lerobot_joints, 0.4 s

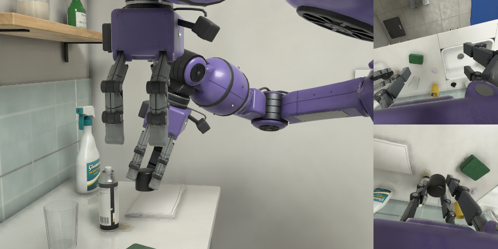R joints 83 57 -36 104 62 -100 54, 658 -156 157, 34 0 -94, 1 100 0, 41. L joints 121 70 -69 97 -74 102 -122, 576 149 299, 0 0 -100, 0 100 0, 128. Torso joints 431. Camera 448 661 395, 15 -98 -15, -99 -15 1
{"right_j1.pos": 82.8, "right_j2.pos": 57.1, "right_j3.pos": -35.9, "right_j4.pos": 104.0, "right_j5.pos": 62.1, "right_j6.pos": -100.2, "right_j7.pos": 54.0, "right_grip.pos": 32, "left_j1.pos": 121.3, "left_j2.pos": 69.7, "left_j3.pos": -68.5, "left_j4.pos": 97.1, "left_j5.pos": -73.7, "left_j6.pos": 102.4, "left_j7.pos": -122.5, "left_grip.pos": 100, "t1.pos": 430.8}

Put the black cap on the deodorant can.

{"right_j1.pos": 93.2, "right_j2.pos": 58.5, "right_j3.pos": -39.2, "right_j4.pos": 92.1, "right_j5.pos": 67.3, "right_j6.pos": -99.9, "right_j7.pos": 46.9, "right_grip.pos": 25, "left_j1.pos": 121.3, "left_j2.pos": 69.7, "left_j3.pos": -68.5, "left_j4.pos": 97.1, "left_j5.pos": -73.8, "left_j6.pos": 102.3, "left_j7.pos": -122.5, "left_grip.pos": 100, "t1.pos": 431.2}
